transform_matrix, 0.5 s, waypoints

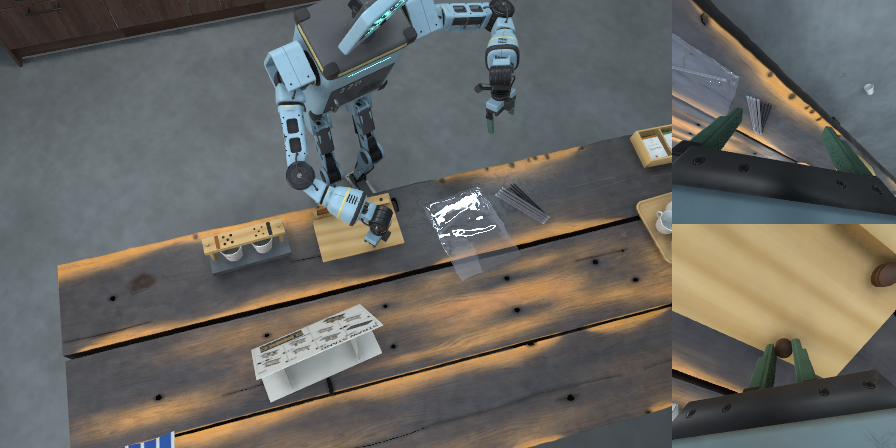R 562 -195 794, -1 0 -100, -43 90 0, 23. L 445 404 996, 33 9 -94, -26 96 -1, 110. Base. Camera 1168 -717 2741, -35 20 -92, 50 87 0
right matrix: -0.901 -0.434 -0.012 0.562 -0.434 0.901 -0.001 -0.195 0.012 0.005 -1.000 0.794; gripper: 0.023
left matrix: -0.906 -0.265 0.330 0.445 -0.251 0.964 0.085 0.404 -0.341 -0.006 -0.940 0.996; gripper: 0.110
base: 0.000 0.000 0.000

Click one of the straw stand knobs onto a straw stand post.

right matrix: -0.966 -0.257 -0.015 0.536 -0.257 0.966 -0.003 -0.258 0.015 0.000 -1.000 0.870; gripper: 0.013
left matrix: -0.906 -0.265 0.331 0.445 -0.251 0.964 0.085 0.404 -0.341 -0.006 -0.940 0.997
